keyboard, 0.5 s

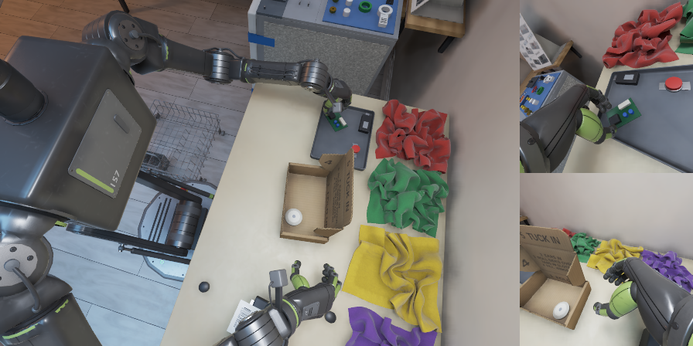R 112 662 26, 9 79 61, 99 1 -15, 51, tips 16 14 125, 21 79 125, 4 80 125, -12 80 122, -27 82 110. L 238 766 531, 2 100 -2, -90 1 -43, 33, tips 15 -23 124, 24 -71 125, 6 -71 125, -10 -41 66, -21 -39 60. Base. Camera 1615, -1 93 37, 100 1 0

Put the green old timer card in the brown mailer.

L> a1 f23 s2 x2 thumb 0 -1 0 index 0 3 0 ring 0 0 1
